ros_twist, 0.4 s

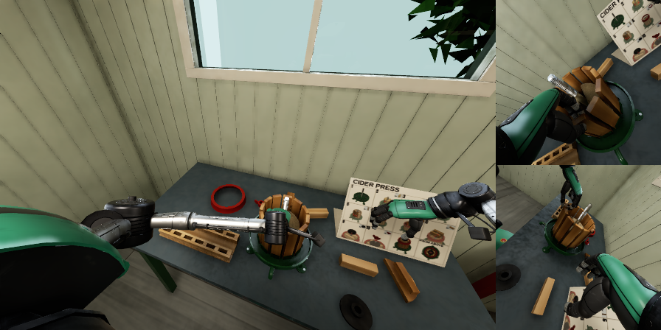R 563 -266 271, 0 0 -100, 13 99 0, 65, tips 15 6 124, 21 87 126, 4 87 126, -13 87 122, -27 89 109. L 437 65 236, 6 3 -100, -100 -6 -6, 9, tips 14 -34 124, 23 -57 125, 6 -57 126, -10 -43 56, -22 -41 51. Base. Camera 82 34 770, 75 32 -58, 39 -92 0

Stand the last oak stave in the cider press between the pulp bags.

right_twist: {linear: {x: 0.000, y: 0.000, z: 0.000}, angular: {x: 0.00, y: 0.00, z: 0.00}}
right_gripper: {position: 0.065}
right_thumb: {thumb_x: 0.000, thumb_y: 0.000, thumb_z: 0.000}
right_index: {index_x: 0.000, index_y: 0.000, index_z: 0.000}
right_middle: {middle_x: 0.000, middle_y: 0.000, middle_z: 0.000}
right_ring: {ring_x: 0.000, ring_y: 0.000, ring_z: 0.000}
right_little: {little_x: 0.000, little_y: 0.000, little_z: 0.000}
left_twist: {linear: {x: 0.006, y: 0.004, z: -0.017}, angular: {x: -0.03, y: 0.03, z: 0.01}}
left_gripper: {position: 0.000}
left_thumb: {thumb_x: 0.000, thumb_y: 0.000, thumb_z: 0.000}
left_index: {index_x: 0.000, index_y: 0.000, index_z: 0.000}
left_middle: {middle_x: 0.000, middle_y: 0.000, middle_z: 0.000}
left_ring: {ring_x: 0.000, ring_y: 0.000, ring_z: 0.000}
left_little: {little_x: 0.000, little_y: 0.000, little_z: 0.000}
cmd_vel: {linear: {x: 0.000, y: 0.000}, angular: {z: 0.000}}
